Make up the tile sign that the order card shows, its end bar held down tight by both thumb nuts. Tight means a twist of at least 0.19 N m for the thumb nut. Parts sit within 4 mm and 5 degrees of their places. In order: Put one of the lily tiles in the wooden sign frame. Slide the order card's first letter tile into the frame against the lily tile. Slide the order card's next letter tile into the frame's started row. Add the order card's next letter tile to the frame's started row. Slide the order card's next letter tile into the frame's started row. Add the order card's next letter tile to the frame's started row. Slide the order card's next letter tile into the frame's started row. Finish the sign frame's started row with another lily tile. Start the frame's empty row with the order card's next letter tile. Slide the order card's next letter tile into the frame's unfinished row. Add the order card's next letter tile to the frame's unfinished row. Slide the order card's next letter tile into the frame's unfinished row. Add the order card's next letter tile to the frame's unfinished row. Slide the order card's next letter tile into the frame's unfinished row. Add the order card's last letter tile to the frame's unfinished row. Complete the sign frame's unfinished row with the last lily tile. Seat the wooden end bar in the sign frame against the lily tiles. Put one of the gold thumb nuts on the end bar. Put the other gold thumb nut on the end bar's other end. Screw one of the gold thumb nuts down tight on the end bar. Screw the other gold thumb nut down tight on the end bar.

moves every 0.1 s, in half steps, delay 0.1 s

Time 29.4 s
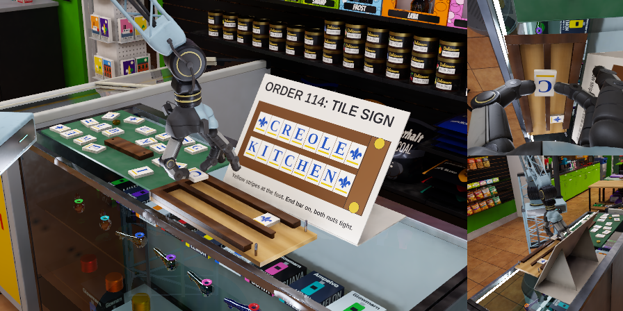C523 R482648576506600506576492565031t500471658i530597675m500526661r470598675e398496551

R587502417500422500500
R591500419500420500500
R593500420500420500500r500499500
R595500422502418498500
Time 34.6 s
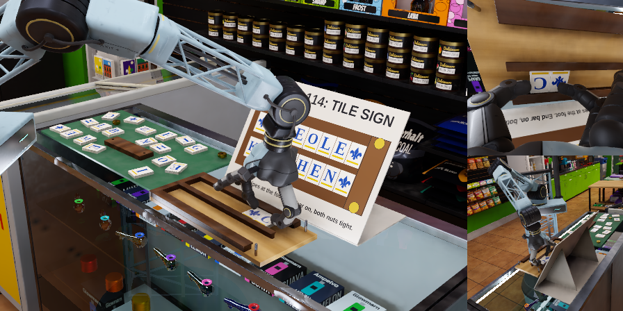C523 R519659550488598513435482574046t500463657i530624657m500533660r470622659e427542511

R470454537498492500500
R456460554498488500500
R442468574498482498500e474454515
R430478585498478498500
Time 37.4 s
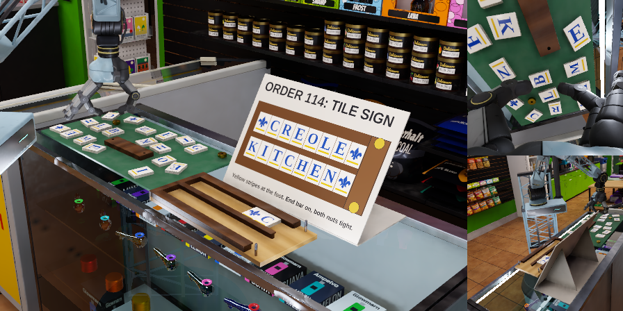C523 R408648687496600498408496462045t500465658i530624657m500533660r470622659e424514591

R421518594502476498500e503534599
R433524583502478498500e502538589
R447530565504482498500e502536575
R459532548504486498500e500530558
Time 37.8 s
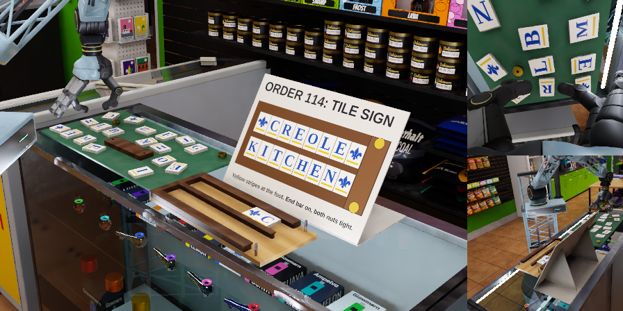C523 R393653706498600498415497447045t500465658i530624657m500533660r470622659e424520612

R475528529502492500500e500520540
R486522517502496500500e499514526
R493510507
hold
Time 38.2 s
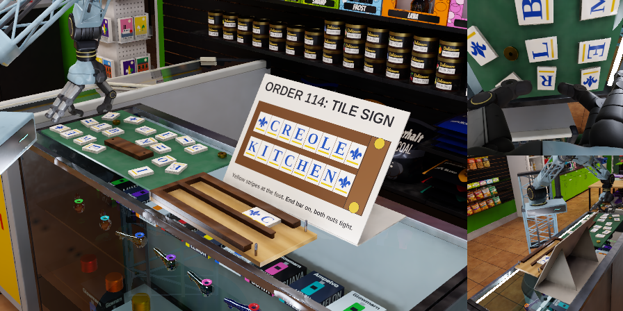C523 R388658712498600499418498443045t500465658i530624657m500533660r470622659e424525621

R500500498
hold
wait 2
R496516498500498500500
R494532497
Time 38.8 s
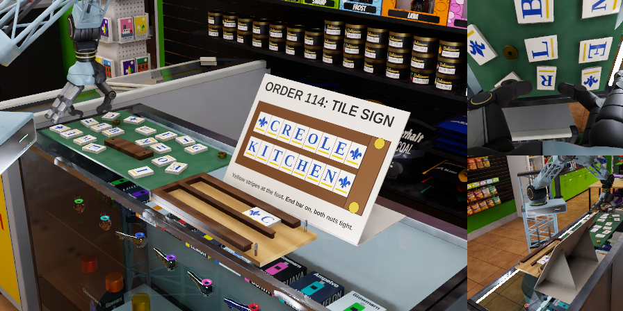C523 R388658712498600499418498443045t500465658i530624657m500533660r470622659e424525622

R494534499500498500500
R498520502500498500500
R500508500
hold
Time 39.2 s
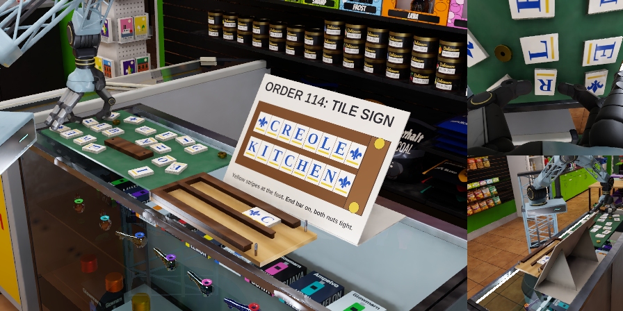C523 R387664712498600499419498442045t500465658i530624657m500533660r470622659e425528625

hold
Rt500504500m500498500r500503497
Rt500507500m500495500
hold
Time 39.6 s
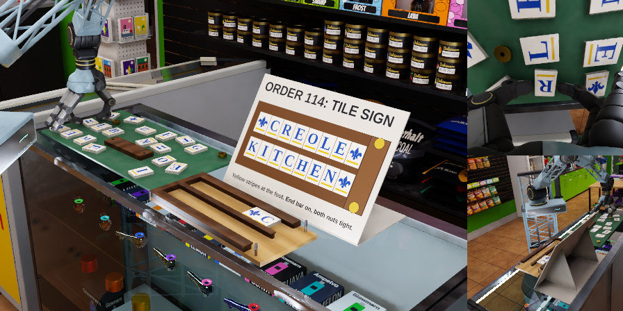C523 R387664712498600499419498441042t500466658i530624657m500532660r470622660e425528625

Rt500505500m500495500
Rt500503500m500495500
Rt500502500m500495500
Rt500499500m500499500r500503497
Rt500500499i500495505m500497499r500500499
